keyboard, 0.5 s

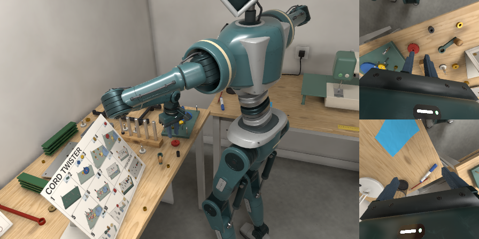R 273 719 1469, 0 100 0, -68 0 -73, 110. L -87 782 1077, -5 100 7, -80 1 -60, 25. Base. Camera 869, -4 55 83, 100 7 0

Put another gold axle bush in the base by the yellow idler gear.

L> a17 f12 s84 k3 q11 l2
